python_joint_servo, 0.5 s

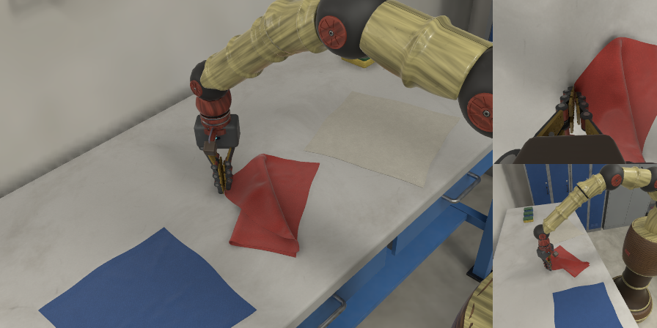R joints -1 52 19 58 0 50 50, 789 19 19, 1 0 -100, -74 -67 -1, 2. Torso joints 324. Camera -4 592 868, 60 -49 -63, -68 -73 -8
arm.servo_j([-0.026, 0.903, 0.339, 1.004, -0.005, 0.878, 0.865])
arm.gripper.move(0.002)
torso.move(0.324)

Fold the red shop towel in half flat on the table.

arm.servo_j([0.025, 0.794, 0.369, 1.100, -0.003, 0.864, 0.684])
arm.gripper.move(0.001)
